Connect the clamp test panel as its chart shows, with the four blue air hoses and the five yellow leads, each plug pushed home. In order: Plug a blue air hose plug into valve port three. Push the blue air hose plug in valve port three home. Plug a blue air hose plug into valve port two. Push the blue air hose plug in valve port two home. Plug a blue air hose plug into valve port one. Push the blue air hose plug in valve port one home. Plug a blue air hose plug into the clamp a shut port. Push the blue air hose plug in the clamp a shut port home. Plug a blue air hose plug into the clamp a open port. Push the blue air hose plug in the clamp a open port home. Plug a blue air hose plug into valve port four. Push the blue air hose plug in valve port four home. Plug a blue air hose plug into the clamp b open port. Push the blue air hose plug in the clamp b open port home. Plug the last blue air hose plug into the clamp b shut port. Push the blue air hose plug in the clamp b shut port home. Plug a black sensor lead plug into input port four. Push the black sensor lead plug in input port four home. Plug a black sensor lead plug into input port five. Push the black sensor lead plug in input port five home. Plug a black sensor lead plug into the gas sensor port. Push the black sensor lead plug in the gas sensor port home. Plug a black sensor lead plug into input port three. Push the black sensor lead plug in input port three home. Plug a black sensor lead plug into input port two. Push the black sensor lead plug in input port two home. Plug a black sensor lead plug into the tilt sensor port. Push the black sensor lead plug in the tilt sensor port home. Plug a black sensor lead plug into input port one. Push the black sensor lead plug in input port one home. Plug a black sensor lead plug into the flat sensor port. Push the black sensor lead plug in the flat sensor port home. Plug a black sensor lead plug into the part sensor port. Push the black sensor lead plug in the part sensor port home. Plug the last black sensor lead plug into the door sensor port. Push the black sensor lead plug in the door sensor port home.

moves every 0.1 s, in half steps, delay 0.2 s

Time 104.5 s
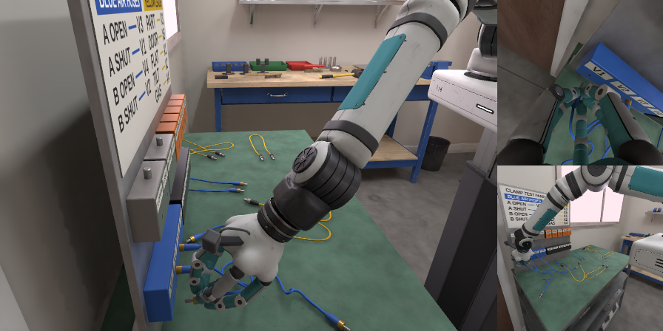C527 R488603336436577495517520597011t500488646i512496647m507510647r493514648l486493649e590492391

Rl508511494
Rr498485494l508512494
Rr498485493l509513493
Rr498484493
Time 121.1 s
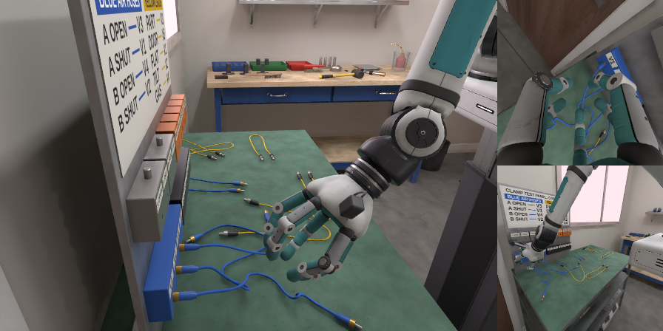C527 R521589340434571475470506595050t500467647i532490646m520527646r480527646l468490646e605462398

R571478510515452483500
R568478513512452483500
R568480513509450485500
R568480513506450485500
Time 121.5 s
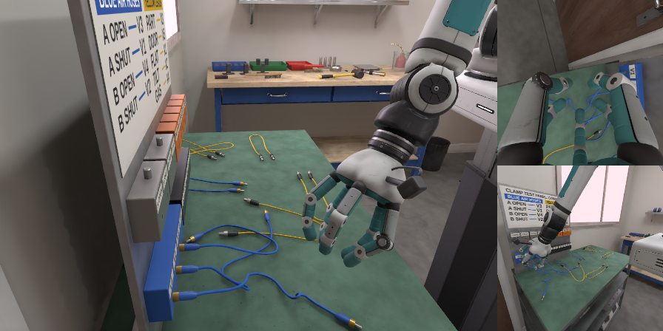C527 R537584341454582466440500580050t500467647i532490646m520527646r480527646l468490646e611452405

R570478514503450485500
R568478523502448486500
R564478536502448486500
R553484552500450484500
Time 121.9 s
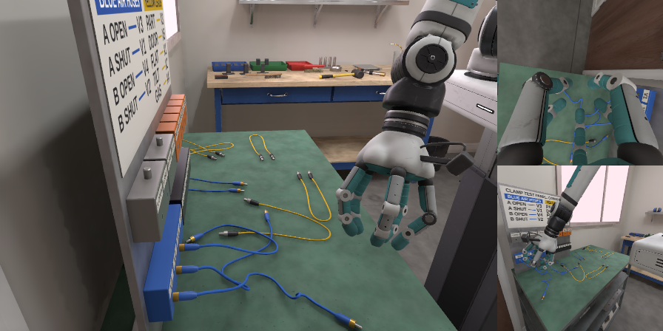C527 R553580344478588458415503553050t500467647i532490646m520527646r480527646l468490646e615446412

R517506568498452481500
R479534570496454478500
R451560548493454478500
R440574521490452480500
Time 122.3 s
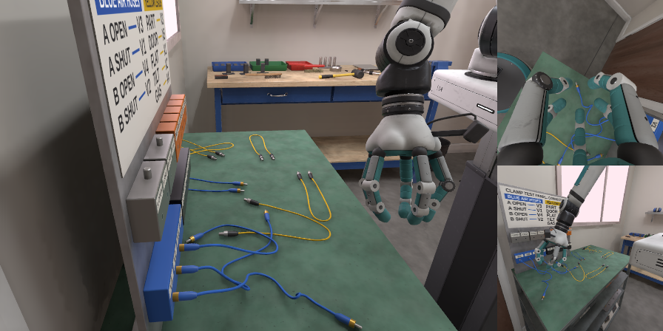C527 R563578354503589455403513519050t500467647i532490646m520527646r480527646l468490646e614443418

R441578506486452485500
R446576499483454491500
R448574498481456495500
R446576496480458498500
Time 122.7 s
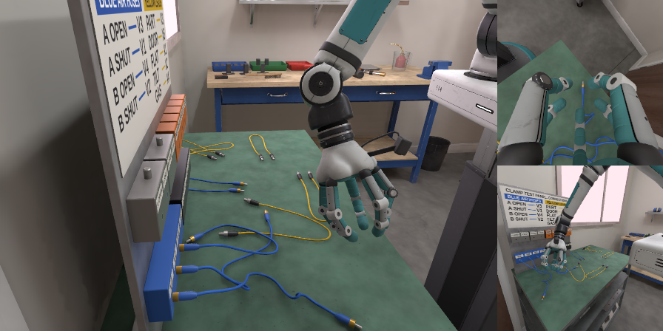C527 R552593360533583455406527482050t500467647i532490646m520527646r480527646l468490646e592463416

R448574495481462502500
R452568494482468504500
R468544497488480504500
R486520501492492503500
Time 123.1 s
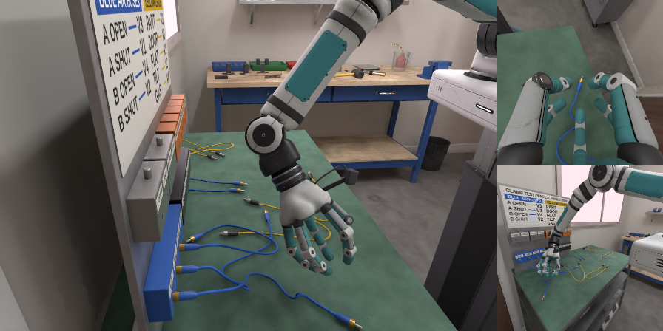C527 R541610359549576457418525449050t500467647i532490646m520527646r480527646l468490646e577490414

hold
hold
hold
hold
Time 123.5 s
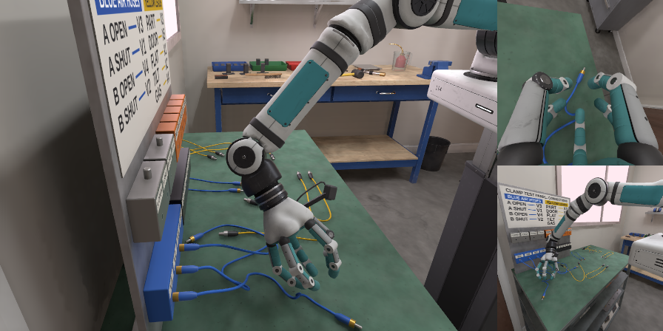C527 R536616358553574458423520440050t500467647i532490646m520527646r480527646l468490646e574502413

hold
R530518479501510502500
R558538460501520502500
R562542456500520500500
R547538466500516500500
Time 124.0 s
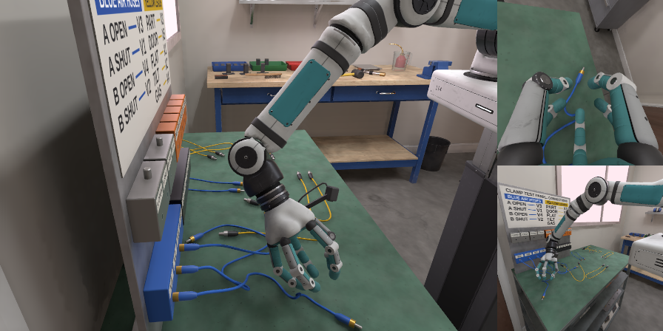C527 R538618356551574456421520443050t500467647i532490646m520527646r480527646l468490646e575501412

R531534478500510500500
R519530488t500502500i499500500m499499500r501499500l501500500
R509518495t500505500i496501500m497496500r503496500l505501500
R504508499t500508500i492502500m495493500r505494500l507502500
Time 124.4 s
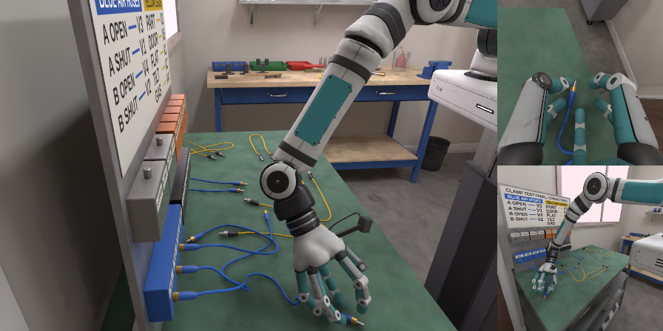C527 R548627348545575451415521452050t500467647i532490646m520527646r480527646l468490646e577500408

R506508501t500510500i490503500m494491500r505492501l509504501
R506510501t500511500i489504500m493490500r505491501l509505501
Rt500512500i489504500m493490500r505491501l509505501
R504506499t500510500i489504500m493491500r504491501l509505501
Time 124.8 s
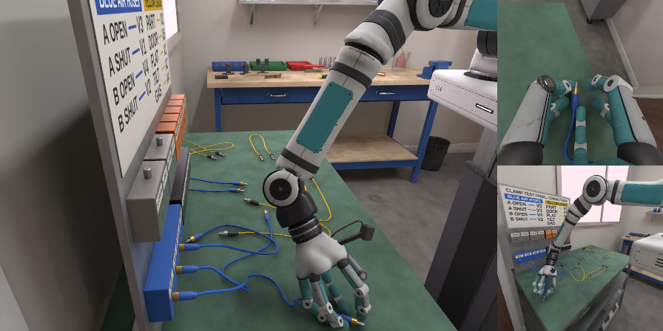C527 R549630348545575451414520453036t500475647i526491647m516522647r486521646l476491646e577502407

Rt500504497i494502496m496494496r502493496l505504496
Rt500509492i484505488m490486487r508484487l516509487
Rt500516486i477508479m485480478r513476477l525513477
R502494503t500516488i478507481m486481481r513475478l525513478
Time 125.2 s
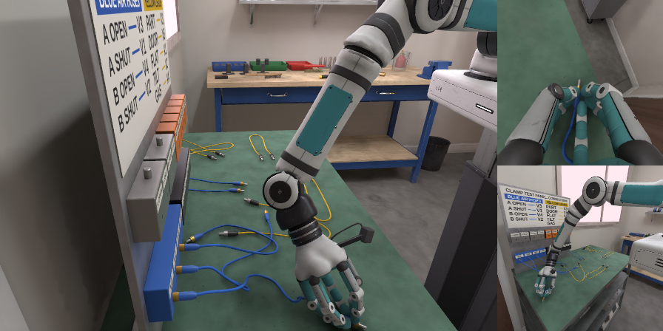C527 R549631347545575451414520453013t500487646i514496646m508511647r493515647l486491647e577503407

R502478503t500517488i477508481m486481482r514473477l527515477
R501458502i478508483m487482483
R500434503
R500422503t500516489i478508482
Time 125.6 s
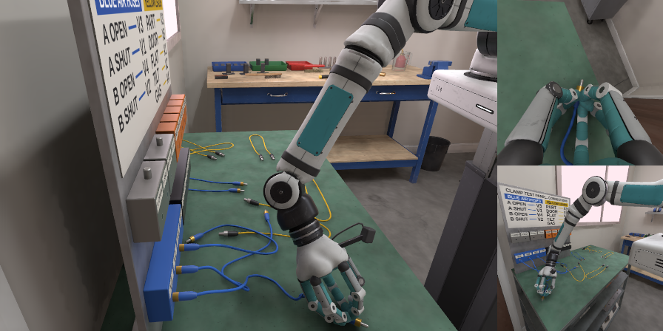C527 R549630347545574451414521453004t500490641i508496640m504506640r496513643l489492643e577502407

R500444503
hold
hold
hold
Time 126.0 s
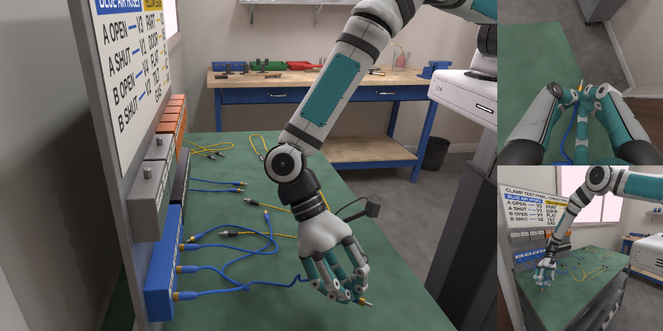C527 R549617347545575451414520453004t500491641i508497640m504506640r496513643l489492643e579491408

R488476504498520501500
R475456507497542502500
R471450508498550504500
R472454507498548504500
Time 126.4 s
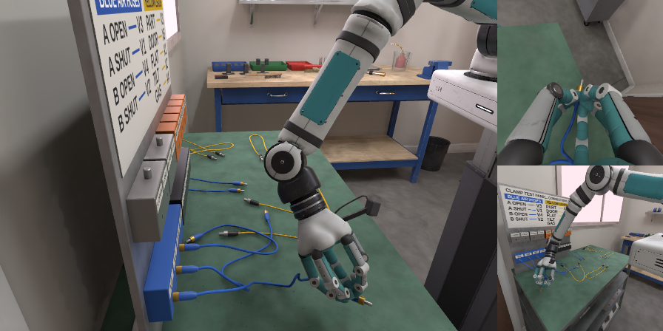C527 R548615347542574448412520458004t500491641i508497640m504506640r496513643l489492643e580489409

R472456504501548504500
R474458505502550506500
R475460504502550506500
R474458505503548508500
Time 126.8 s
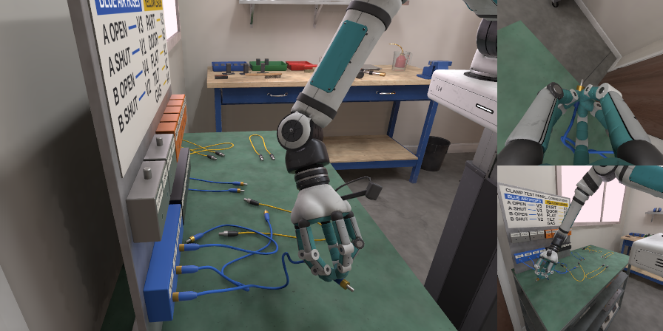C527 R540605348518575436402517493004t500491641i508497640m504506640r496513643l489492643e584476413

R472458507506548508500
R473458508506548508500
R474458505508548507500
R472456504509548505500
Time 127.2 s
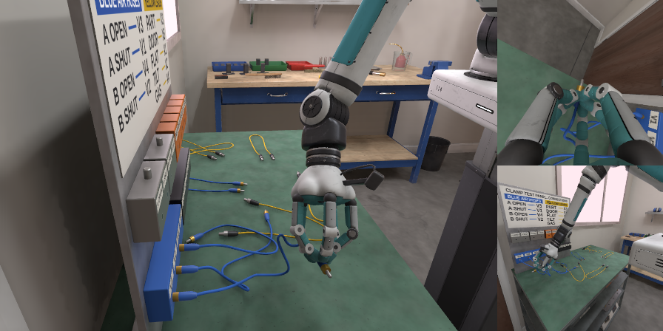C527 R533597349490577437405512530004t500491641i508497640m504506640r496513643l489492643e591464414

R472456504510548503500
R472456504508550501500
R475458504504548499500
R477460506503546500500
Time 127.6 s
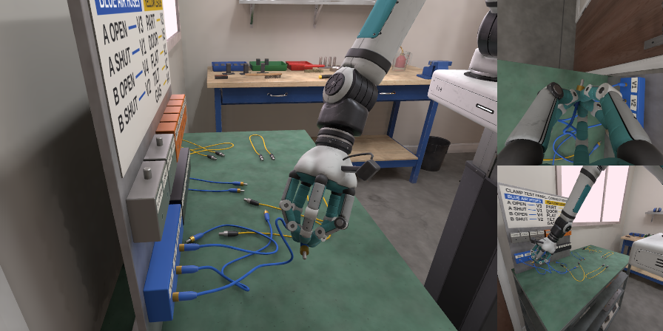C527 R526588350467580450422506562004t500491641i508497640m504506640r496513643l489492643e600456413

R474460505501546502500
R471460502500548503500
R470460503497550505500
R468460502495548507500
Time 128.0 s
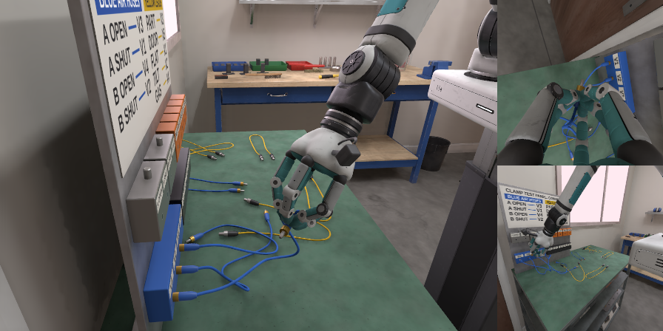C527 R519580351452581467449505586004t500491641i508497640m504506640r496513643l489492643e605452411

R466460502495548507500
R463464501494550505500
R457466500491550505500
R453468499488548501500
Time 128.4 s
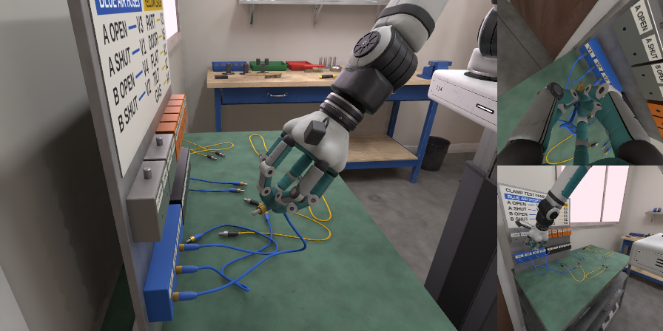C527 R512571352440578484483507598004t500491641i508497640m504506640r496513643l489492643e608452408

R448476498488546497500
R442486500486544495500
R439496500490530497500
R442502497
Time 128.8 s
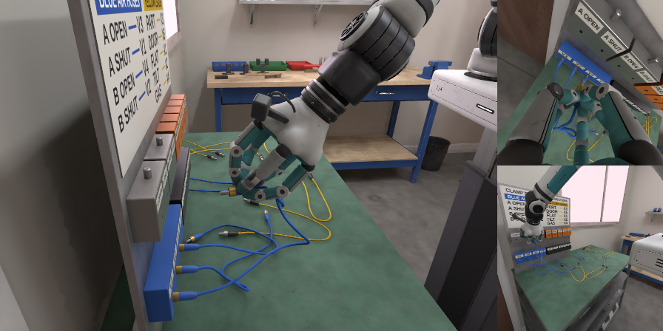C527 R501565351437578501520515597003t500491641i508497640m504506640r496513643l489492643e605458404

R460502498
R483498501500500503500
hold
R503496500
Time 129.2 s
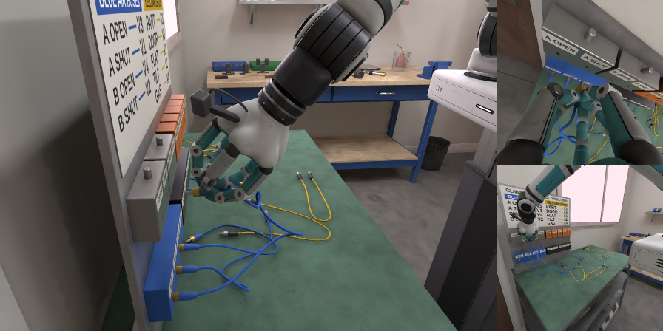C527 R489566351439579506533518593003t500491641i508497640m504506640r496513643l489492643e598466402

hold
hold
hold
hold
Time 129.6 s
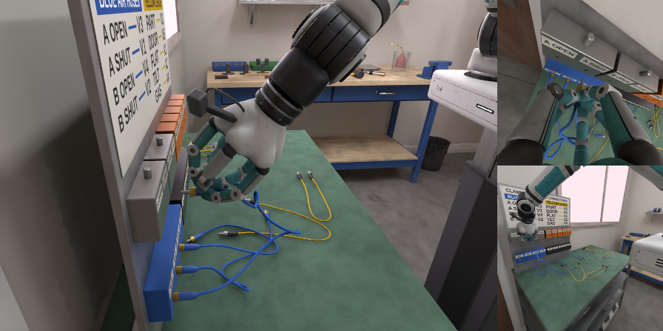C527 R488566350438578506533519593003t500491641i508497640m504506640r496513643l489492643e597467402

hold
hold
R500498503
R490498503501498504500
R482496504501498507500
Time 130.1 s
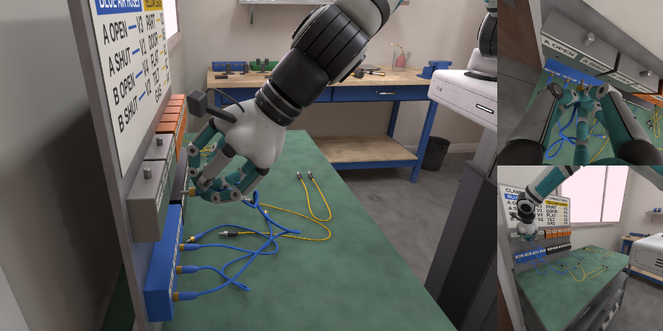C527 R488566350438578506533518593003t500491641i508497640m504506640r496513643l489492643e597467402

R483496501498498507500
R487496500
R492498503
R497498502501500502500
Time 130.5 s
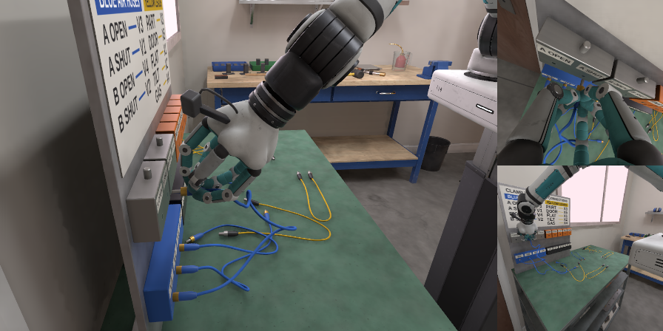C527 R484566350435576505531520593003t500491641i508497640m504506640r496513643l489492643e596468401

R500498503
R500498503
R498498504
hold
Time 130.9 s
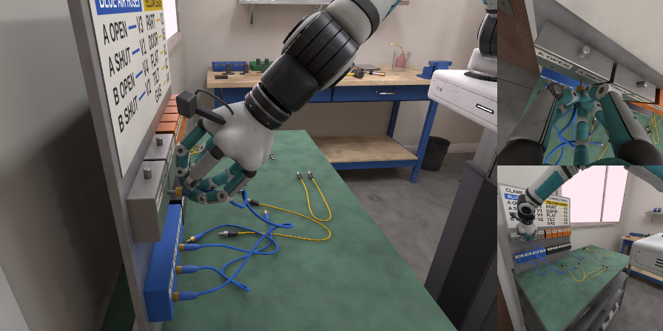C527 R483566350435576505531520593003t500491641i508497640m504506640r496513643l489492643e596469401

R497496502
hold
hold
hold
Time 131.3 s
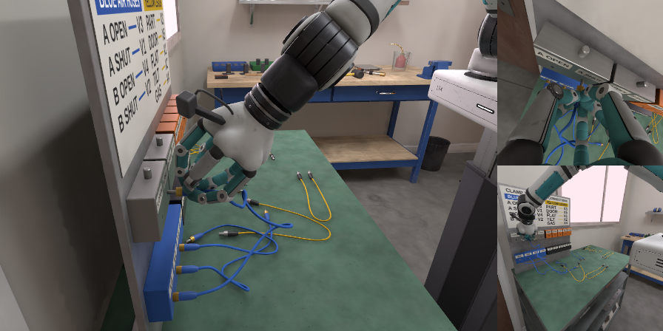C527 R483566350435576505530520593004t500491641i508497640m504506640r496513643l489492643e596469401

R495496504
R494496502
Rm487481482l526514477
R494498502
hold
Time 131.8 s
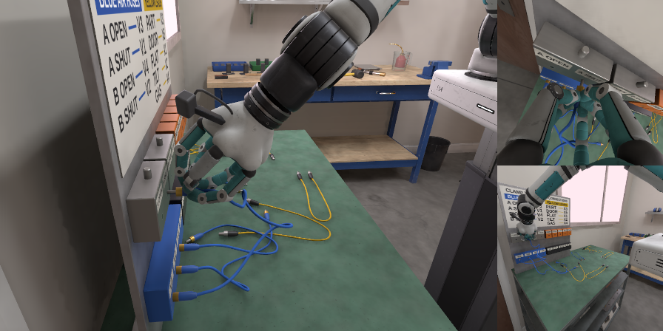C527 R483566350435576505530520593004t500492641i508497640m504506640r496513643l489492643e595469401

hold
hold
R501496504
R509496505
R512498506
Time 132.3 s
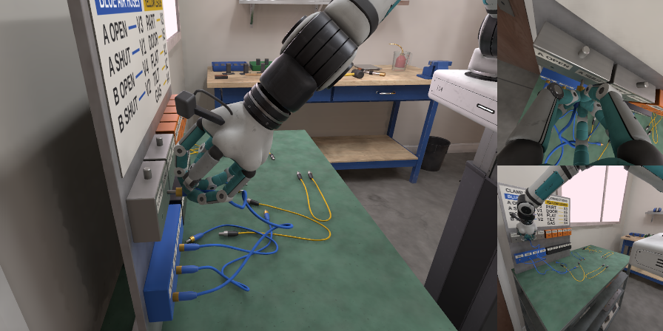C527 R483566350435576505530519593003t500492641i508497640m504506640r496513643l489492643e595470401

R515498503
hold
hold
hold
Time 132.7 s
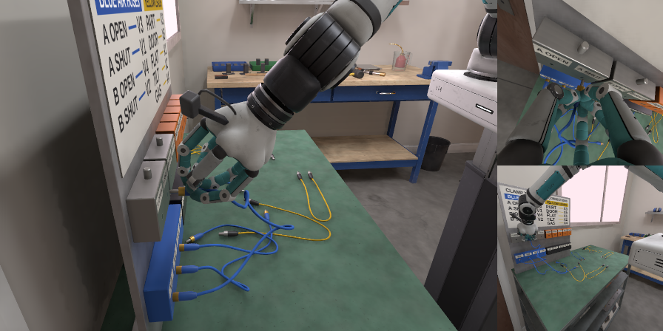C527 R484566351435575505531520593003t500492641i508497641m504506640r496513643l489492643e596468402

hold
R502496503
hold
R500496500499498498500
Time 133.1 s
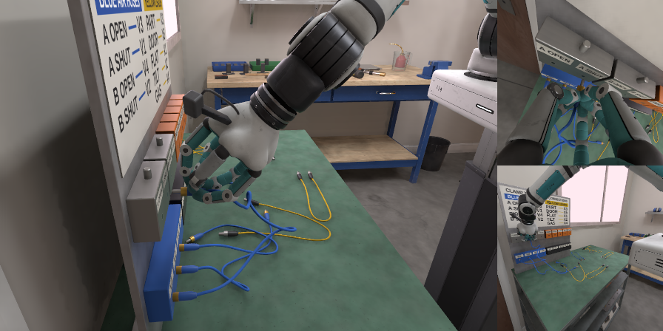C527 R485566351435575505531520593003t500492641i508497641m504506640r496513643l489492643e597468402

R499496498499496498500
R496496498
R496496498
R497496500
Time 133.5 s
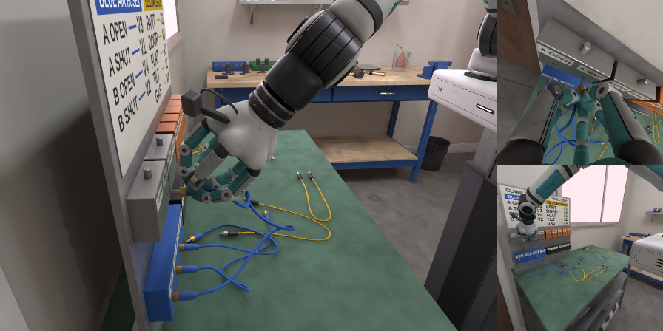C527 R485566350435576504529520593003t500492641i508497641m504506640r496513643l489492643e596468402

R500498503
R501498504
R501498504
R500498503
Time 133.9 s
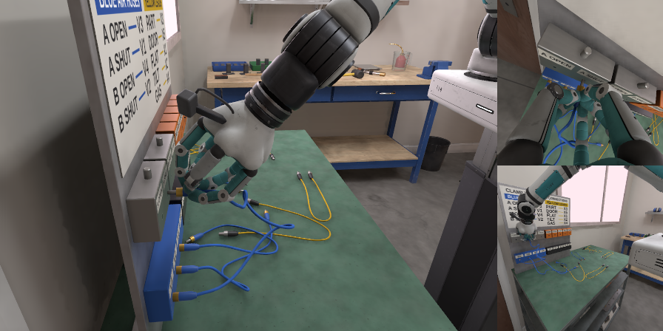C527 R483566350435576504529520594003t500492641i508497641m504506640r496513643l489492643e596469402

R498498501
hold
hold
hold
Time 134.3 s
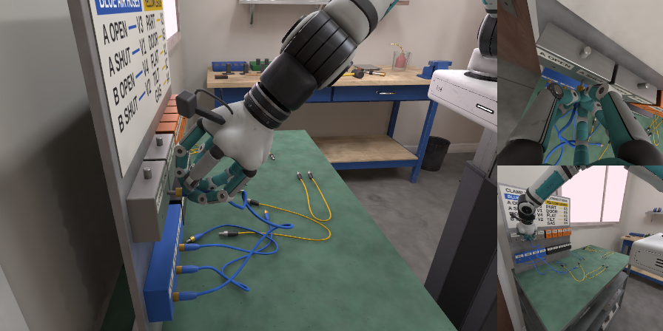C527 R483566350435576504529520594003t500492641i508497641m504506640r496513643l489492643e596469402

hold
hold
R505496503
R511498504
R512498503
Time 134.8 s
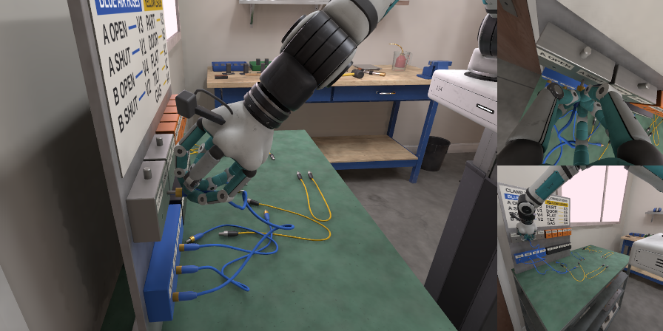C527 R483566350435576504529520594003t500492641i508497641m504506640r496513643l489492643e595469401

R512496503
hold
hold
R504498502
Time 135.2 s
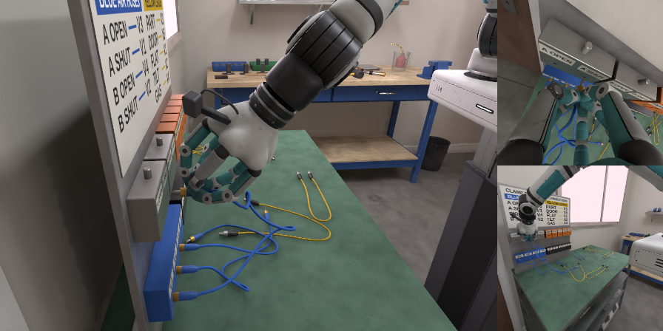C527 R485566350435576504529520594003t500492641i508497641m504506640r496513643l489492643e596468402

hold
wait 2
R497498502500500497500
R494498502501502494500
R493498501
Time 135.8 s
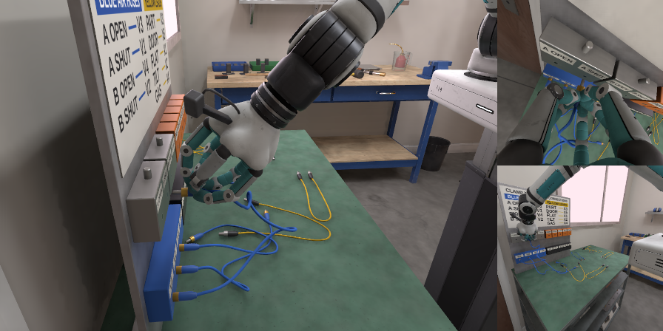C527 R485566350435576504529520594003t500492641i508497641m504506640r496513643l489492643e597467402

R496498501
R497498502
R500498503
R500498503
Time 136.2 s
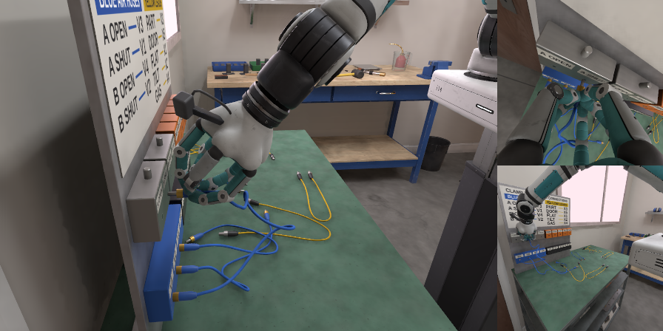C527 R483566350437578505530519593003t500492641i508497641m504506640r496513643l489492643e595469401

R500498503
R497498502
hold
hold
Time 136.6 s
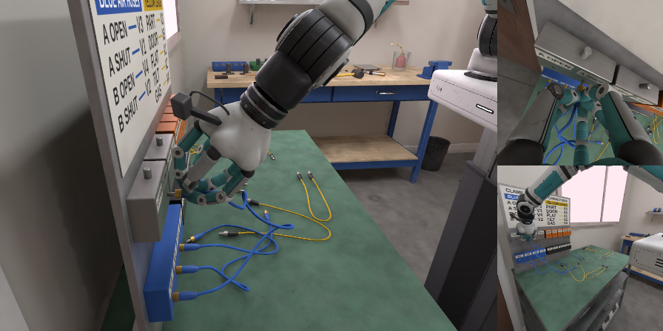C527 R483566350437578505530519593003t500492641i508497641m504506640r496513643l489492643e595470401

hold
hold
hold
R498496501
R496496501
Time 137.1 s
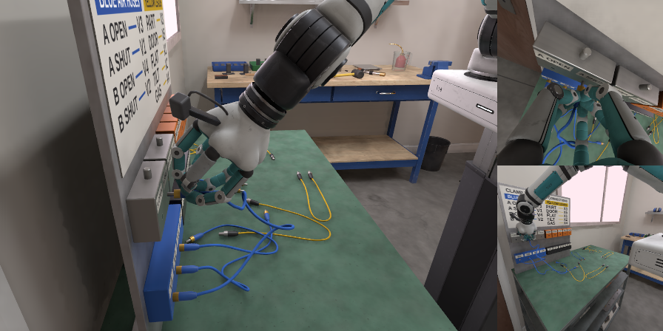C527 R482567350437578505530519593003t500492641i508497641m504506640r496513643l489492643e595470401

hold
R497496502498500504500
R498496504499500508500
R500494503500500516500
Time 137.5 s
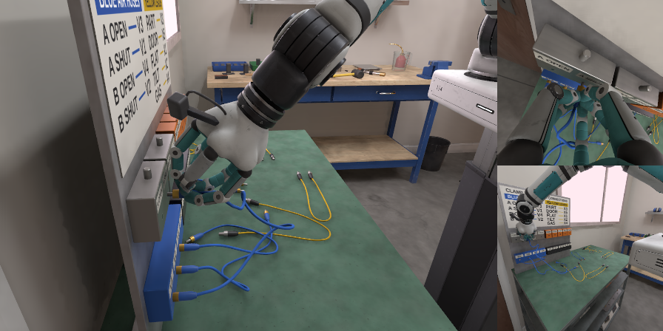C527 R482566350437578505530519593003t500492641i508497641m504506640r496513643l489492643e594471401

R501492502497500522500
R502494503497500525500
R502496503497500525500
R502496503497500528500
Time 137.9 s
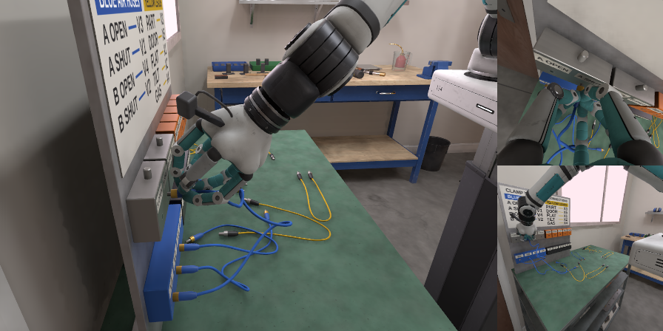C527 R482566350430571504528523593003t500492641i508497641m504506640r496513643l489492644e596469401

R501496502497500525500
R500496503498500517500
hold
hold
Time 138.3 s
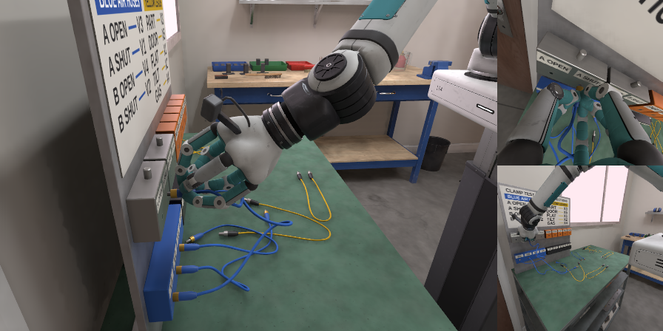C527 R482566350418557502523530593003t500492641i508497641m504505640r496513643l489492644e597469400

hold
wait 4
R498490501i478508483m487483483r514475479l527514477
R498488501t500508495i486505490m492489491r509482487l519510485
R498488504t500496502i501500501m502502502r500495498l503505497
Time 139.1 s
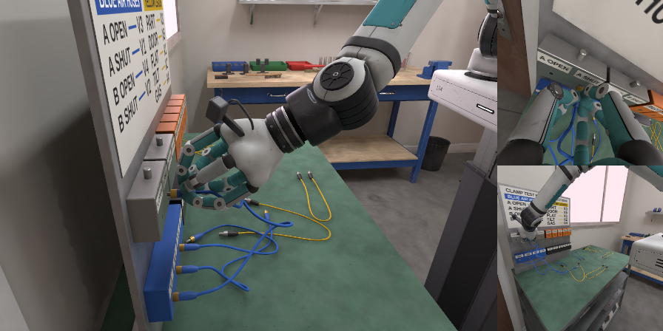C527 R482566350417555502523530593003t500492641i508497641m504505640r497513643l489492644e597469400

R498488504t500489505i510497505m507510506r494503503l494501502
Rt500486504i513497505m510513506r491507503l489500502
Rt500489503i511497504r491506503l489501502
Rr491505502l490501502
